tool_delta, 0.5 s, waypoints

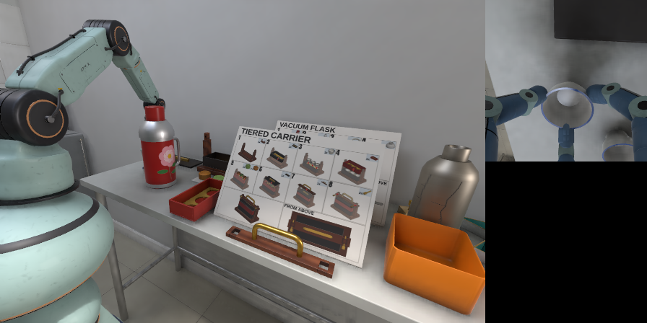R -439 340 1048, -13 99 -2, 52 5 -85, 46, tips 0 -30 146, 28 16 146, -27 16 146. Base. Camera 1238, 1 32 95, 100 -3 0

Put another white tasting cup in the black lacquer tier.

R512520328501502520486t500509498i490494496m510493497 B500500500
